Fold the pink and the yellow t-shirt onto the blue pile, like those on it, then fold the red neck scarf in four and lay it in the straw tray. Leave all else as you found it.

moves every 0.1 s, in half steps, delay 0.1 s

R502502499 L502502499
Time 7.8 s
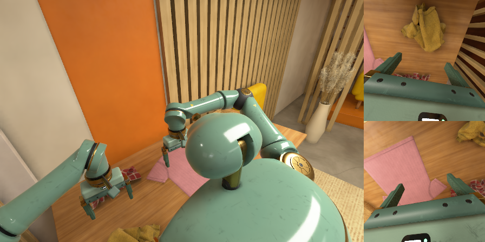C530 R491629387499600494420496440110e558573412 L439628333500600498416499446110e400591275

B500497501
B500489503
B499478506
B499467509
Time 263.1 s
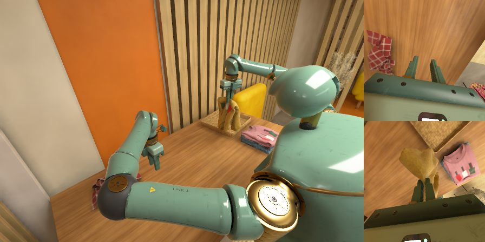C530 R563608479500600506594498533007e632570461 L465632383502600500566498425032e464581308

R532510521498532501500
R532510521501532502500
R532510521501530502500
R532508521500530500500
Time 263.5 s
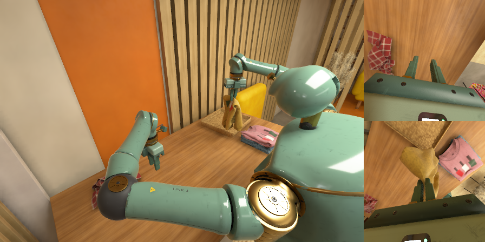C530 R570608486500600505600499506007e639572462 L465632383502600500566498425032e464581308

R529508521500530500500
R529508521501530502500
R532510521501532502500
R534510520500532500500
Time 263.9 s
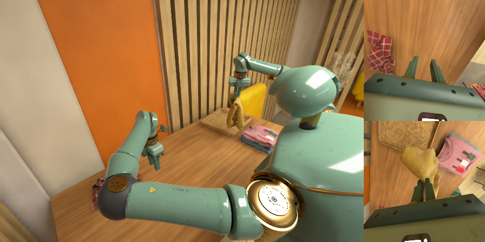C530 R576608490501600505599500485007e643573461 L465632383502600500566498425032e464581308

R534510520500530500500
R531508520501530502500
R531508520500530503500
R532510521501530502500
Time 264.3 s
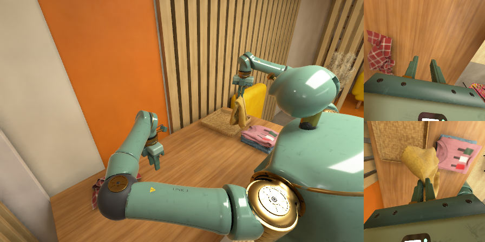C530 R584608496501600505591501459007e648574461 L465632383502600500566498425032e464581308

R534512520500532500500
R533510518500532500500
R534510520501530502500
R530510518500528503500
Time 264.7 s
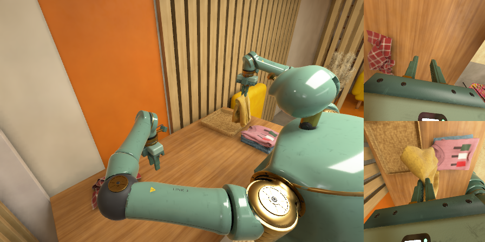C530 R591608501501600505579502438007e652576460 L465632383502600500566498425032e464581308

R519508509500518500500
R507508503
hold
hold
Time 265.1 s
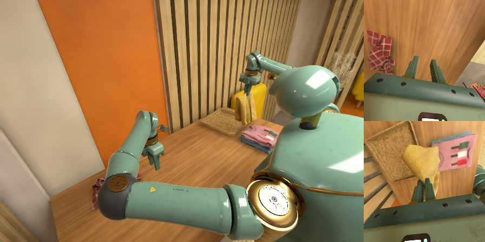C530 R594608503501600505571502430007e653576460 L465632383502600500566498425032e464581308

hold
hold
hold
hold
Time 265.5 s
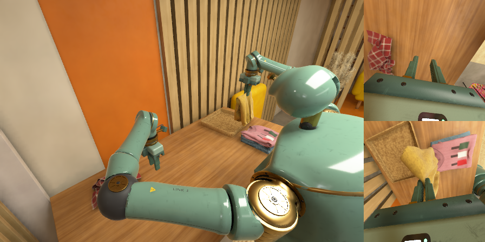C530 R594608503501600505572502430007e653576460 L465632383502600500566498425032e464581308

hold
hold
hold
hold
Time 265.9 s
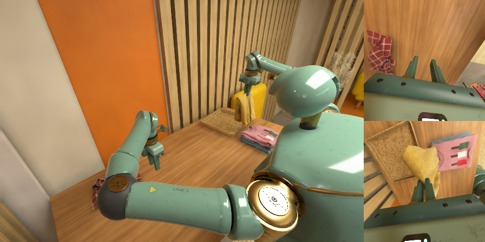C530 R594608503501600505572502430007e653576460 L465632383502600500566498425032e464581308

hold
hold
hold
hold
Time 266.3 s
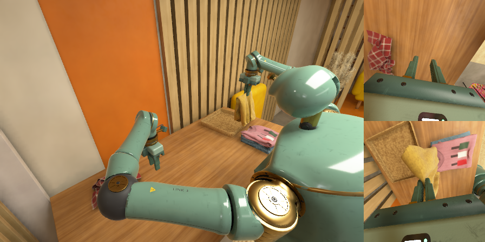C530 R594608503501600505572502430007e653576460 L465632383502600500566498425032e464581308

hold
hold
hold
hold
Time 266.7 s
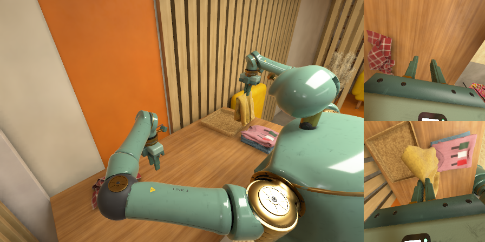C530 R594608503501600505572502430007e653576460 L465632383502600500566498425032e464581308

hold
hold
hold
hold
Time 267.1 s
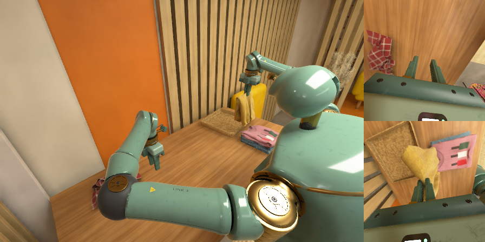C530 R594608503501600505572502430007e653576460 L465632383502600500566498425032e464581308

hold
hold
hold
R496528505507500507500
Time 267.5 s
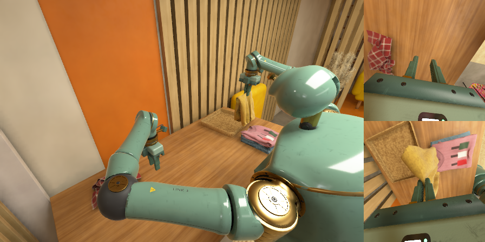C530 R594608503501600505572502430007e653576460 L465632383502600500566498425032e464581308

R493544507515500514500
R496544505516500516500
R500536500516500516500
R505530494514500512500
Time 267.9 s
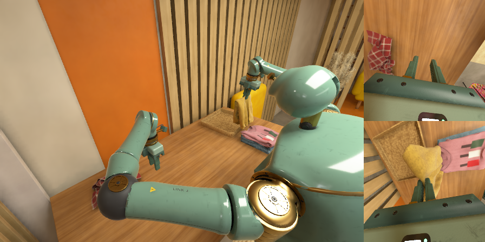C530 R593616505491598516571518431007e661584458 L466632383502600500566498425032e464581308

R511524487510500510500
R518522480507500507500
R525522473507500507500
R528520468507500507500
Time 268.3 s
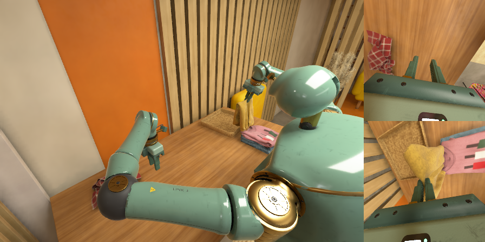C530 R596619501485596523569527433006e670587454 L465632383502600500566498425032e464581308

R530520466506500508500
R530524466506500508500
R530524469507500507500
R531528468507500507500
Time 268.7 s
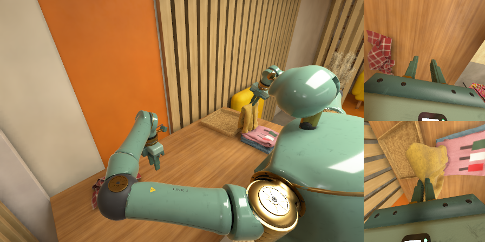C530 R602621495480594528567534434006e679590448 L466632383502600500566498425032e464581308

R531530464507500507500
R533534460507500507500
R529534462506500505500
R517524476503500505500
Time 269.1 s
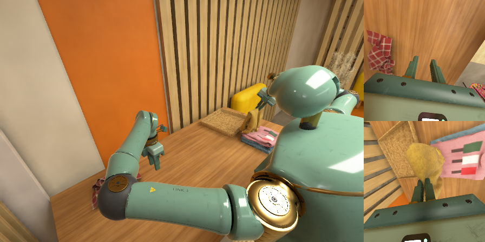C530 R609626488475591534565542437006e690592438 L466632383502600500566498425032e464581308

R506514491
R502510499
hold
hold
hold
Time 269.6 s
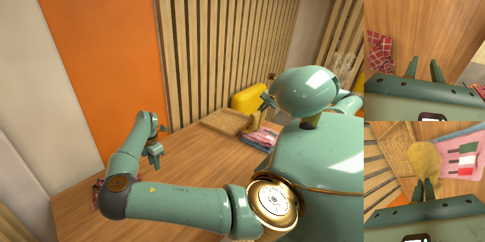C530 R610627486473590535564543437006e694593434 L466632383502600500566498425032e464581308

hold
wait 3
R518520480
R535530463503500500500
R539534458504500502500 L502508499
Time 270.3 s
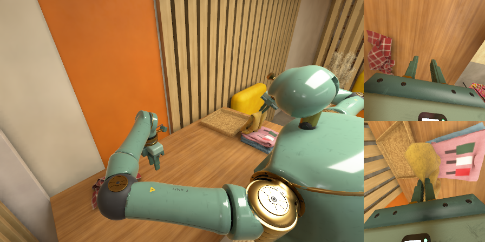C530 R613629483474590535565543437006e695593432 L465632383502600500566498425032e464581308

R534536461
R530538466501498502500
R530540469502498503500e524514441
R530544469502500503500e519516444
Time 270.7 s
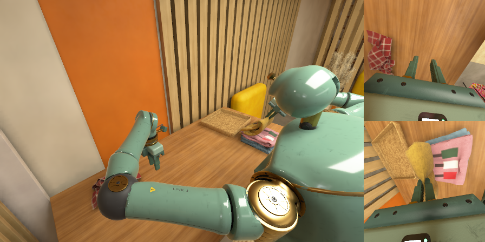C530 R621636474471588537564546439006e704595415 L465632383502600500566498425032e464581309

R528548470
R525552473502500503500
R520554476502500503500
R518552480504500502500
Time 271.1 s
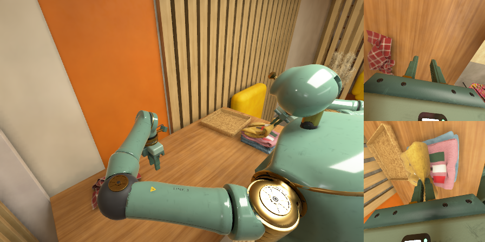C530 R626646468470587539563549440006e707597403 L466632383502600500566498425032e464580308

R516552484505500504500
R514550488505500507500
R510546490509500509500e502524457
R507544493511500509500
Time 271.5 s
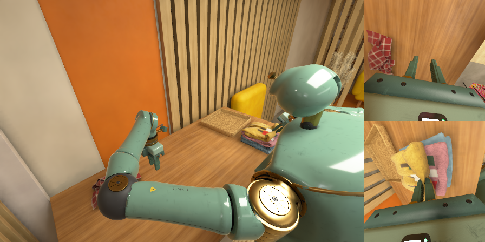C530 R629654466466584542561553442006e708599397 L466632383502600500566498425032e464580308

R503542490513500511500
R503542493513500511500
R504538495510500510500e496514473
R503526498e501500487
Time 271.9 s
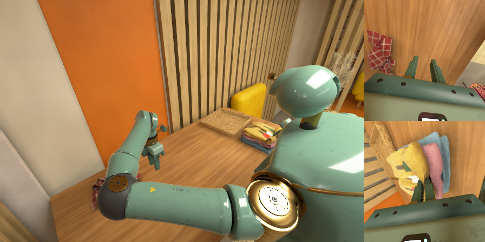C530 R629661465460577549556563447006e708605387 L466632383502600500566498425032e464581308

R502516499501502502500e500498497
hold
hold
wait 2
R498508501500500500507
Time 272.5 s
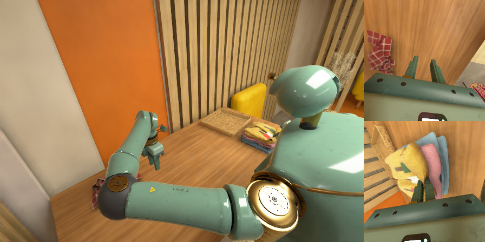C530 R630662465459576551555565447006e708605386 L465632383502600500566498425032e464581308

R497506502500500500519
hold
R500504500
R505500497495498496500
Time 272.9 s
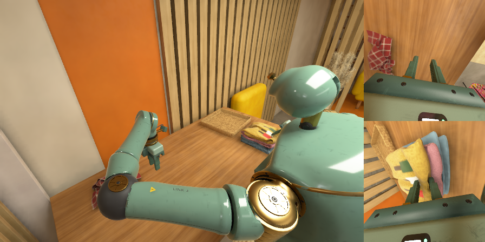C530 R629662465459576551555565447025e708605386 L466632383502600500566498425032e464581308

R509498491490496493500
R512494486487496492500
R517488486485498493503
R516486488485498493500
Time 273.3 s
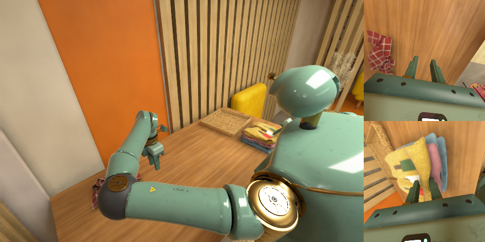C530 R632659463462582544559558444025e709598388 L465632383502600500566498425032e464581308

R513484494487496492500
R508480501489486491500
R509478509490478493500
R513474515488476494500
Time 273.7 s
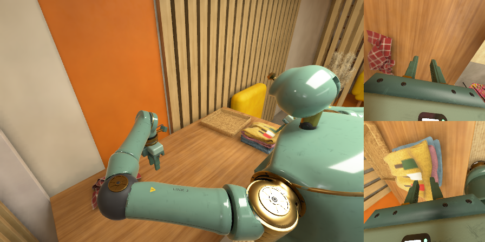C530 R634654461465587534565549442028e709592391 L466632383502600500566498425032e464581308

R517468520488474494500e495482535
R519460526490472493500e495484538
R515460528490476493500e492484545
R508478519494486495500
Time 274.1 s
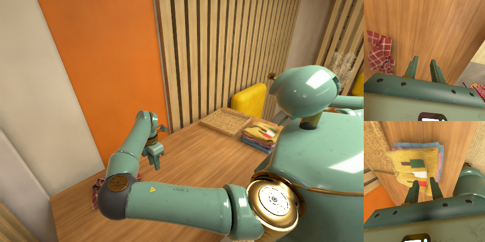C530 R638643466464592518580540454028e708586401 L466632383502600500566498425032e464581308

hold
hold
R502510499500500500500
hold
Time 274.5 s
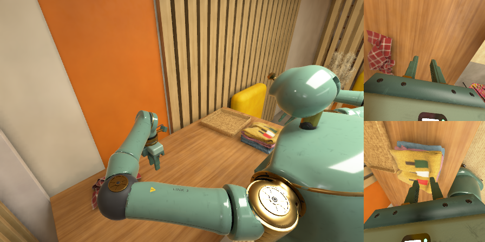C530 R639640467465593515582538457028e707586403 L466632383502600500566498425032e464581308

hold
R489506508512492499504
R477504519522484497503
R472504522524482495500
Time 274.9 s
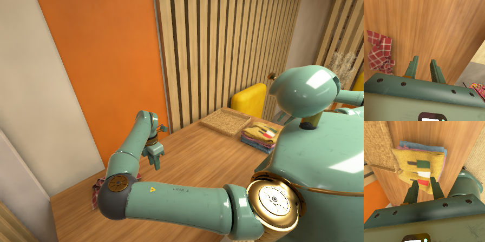C530 R636640469465592520585540465031e707586404 L466632383502600500566498425032e464581308

R473504521524482495500
R475504520525482494500
R476504517527482496504
R476506517525484497500
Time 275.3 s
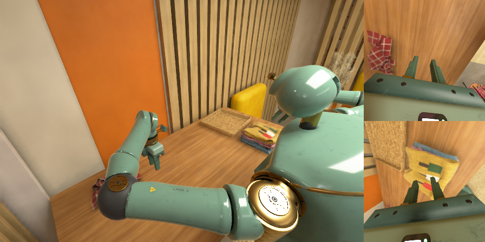C530 R630639474465588532590541485035e706586407 L465632383502600500566498425032e464581308

R478506518524484495500
R480506517524482495500
R480508514525482494503
R480508514527482496500
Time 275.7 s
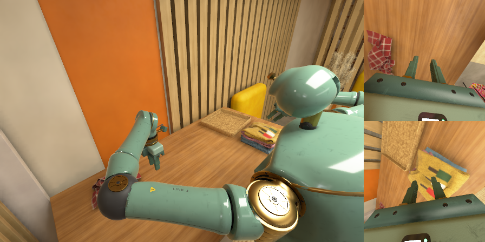C530 R626638478463583542592539503038e706587409 L465632383502600500566498425032e464581308

R482508513525482497500e498512504
R484508512524482495500
R484510509524484495500
R484512509525484494500
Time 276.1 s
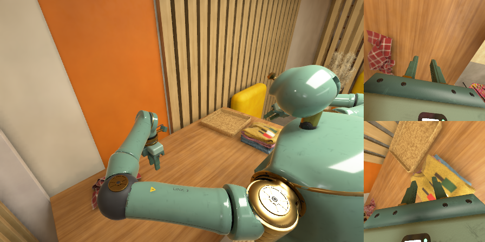C530 R621638481459574553591533525038e706588410 L466632383502600500566498425032e464581308

R484512509527484496503
R485516506527484496500
R486520505525484494500
R485522506524484495500
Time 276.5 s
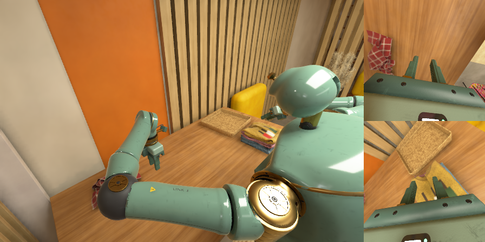C530 R618640483455565561588522542041e705590410 L466632383502600500566498425032e464581308

R485524506524484495500
R487526506525486494500
R487528506527484496500
R491528504527484496504
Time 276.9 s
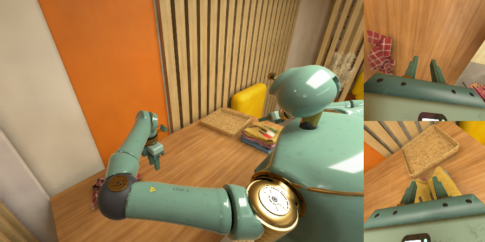C530 R615643485450555566584511554041e705592411 L466632383502600500566498425032e464581308

R492528503525484494503e504540488
R496530501525484494500e500546486
R496532501524486495500e503558476
R497536500513492498500e498556480 Le500500500
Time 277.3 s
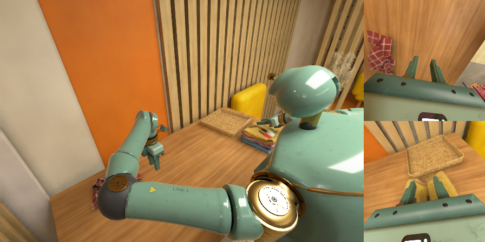C530 R613648486443543570575494566044e705604408 L465632383502600500566498425032e464580308

R500540500e493542490
R500544500e493540490
R502544499e496534488
R502540499e495532489
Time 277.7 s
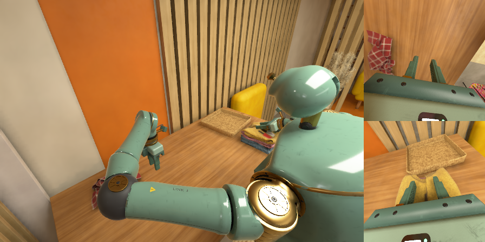C530 R612655486442542570575493566044e704611406 L465632383502600500566498425032e464581308

R500536500500500500506
R500530500
R500524497500500500510
R503524498
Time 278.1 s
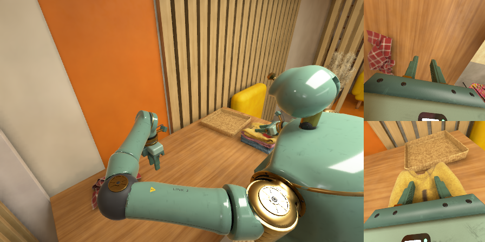C530 R612660486442541570575493566056e703618404 L465632383502600500566498425032e464581308

R502522499500500500506e497514492
R502520499e494518492
R502520499500500500507e495514493
R502518499e496508498
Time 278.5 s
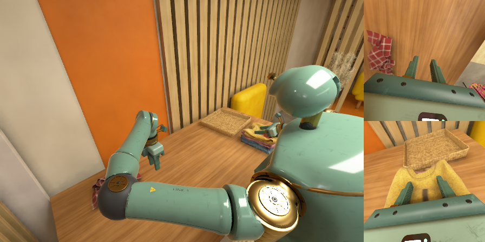C530 R612663486442541570575493566068e702621402 L465632383502600500566498425032e464581308

R502516499e496508498
Re499504498
hold
hold
R503520500497500500500
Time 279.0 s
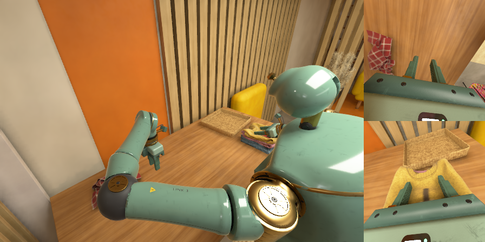C530 R612663486442541570575493566068e702622402 L465632383502600500566498425032e464581308

R503526500
R503524500e502496503
hold
R502506499496500498500
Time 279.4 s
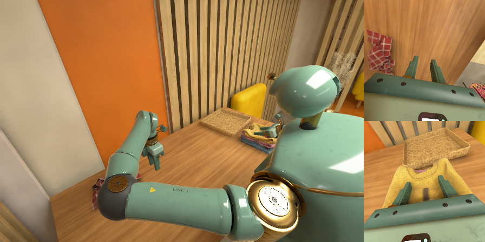C530 R613664486441541570574493566068e702622402 L465632383502600500566498425032e464581308

R500488500495500496500e505488504
R501466502495500496500e505484504
R500448500495500496500e509474506
R497448500e506466515
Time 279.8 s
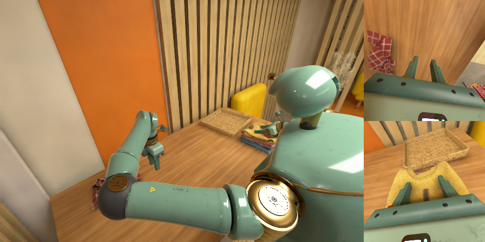C530 R613657486442544569574493567069e703618403 L466632383502600500566498425032e464581309

R496458501498500497497e509464516
R496470501504492488500e506456523 L501510502501508502500
R492482503509482479500e504454529 L500510503502514503500
R485488503510478476500e498458536 L502510506503516505500e500500500
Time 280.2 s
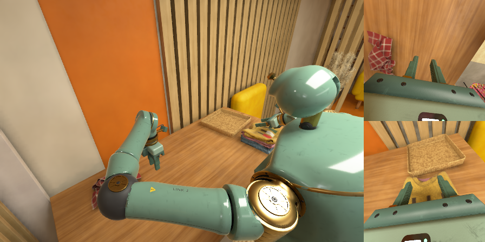C530 R612647486443548567570487570066e705608408 L466632383501600500563499422032e464580308

R480490502510478476496 L503512510503518505500
R472492498511478475500 L502514513502518503500
R466492497511478475497 L502514516501516504500
R463492499510478476500 L502516516501516504500
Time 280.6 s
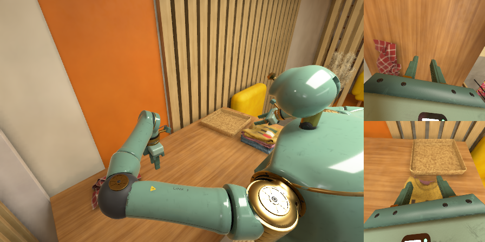C530 R608644486441553561556471578062e703602415 L466632385499600502553502415032e464581309

R460494499510478476500 L503516518502518503500
R458494496511478477500 L503518522503518505500
R457492494513478476496 L503518525503516505500
R455494495511478475500 L505518524502516503500
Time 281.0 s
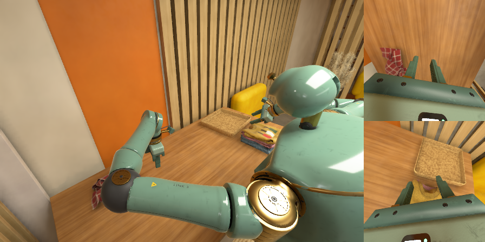C530 R598640485442559555532454583054e697597429 L467634390495600504540506408032e464581314

R450498496510478476497 L505518524502516503500
R449500494510478476500 L504518527502516503500
R451498493511478475500 L504518527503518505503
R451498493511478475500 L503516525503518505500
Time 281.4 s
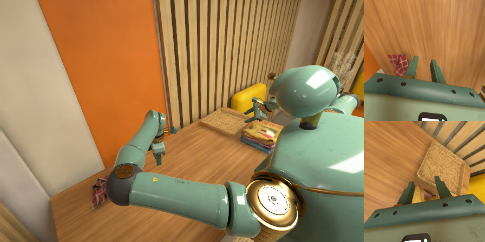C530 R589638484444565551511444582052e689594439 L468636395494600506529507405032e465581317

R450500491510478476496 L503516525502516503500
R451504490511478477500 L505518524502516503496
R455506488513478476497 L506518525503518505500
R458506486511478475500 L505518524503516505500
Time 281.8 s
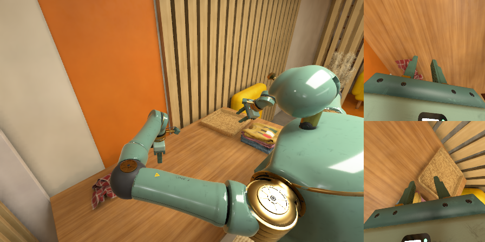C530 R577636482449572548482437576044e674591452 L469638401491599509514510402031e466582323

R458506486510478476500 L503518522502516503500
R460508485509476479500e451480527 L505516521503516505500
R462510485509472481500 L504514519503516505500
R464510484509472481500 L504514519503516505500
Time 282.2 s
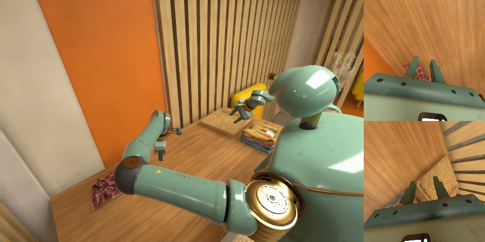C530 R569636480454576545461437567045e665589457 L469640406489599512503512401031e466583325

R463510482509472481496 L506516518503514505500
R461510483509472481500 L504518519502514506500
R461512486507472483500 L504516519501516504500
R461514486508472484500 L506516518502516503500
